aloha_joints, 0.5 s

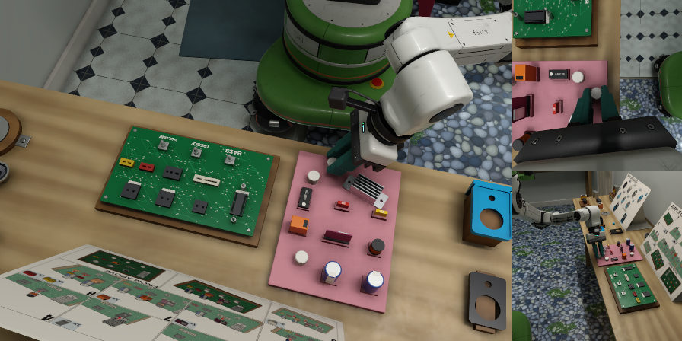R joints -74 53 96 134 110 88 27, 715 -30 812, 4 -42 -90, -100 -9 0, 19. Torso joints 355. Camera 1109 -104 1499, -46 -8 -89, -15 99 -1
[-1.297, 0.929, 1.678, 2.330, 1.918, 1.538, 0.479, 0.20, 0.355]

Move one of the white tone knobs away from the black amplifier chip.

[-1.287, 0.935, 1.674, 2.324, 1.908, 1.543, 0.482, 0.32, 0.355]
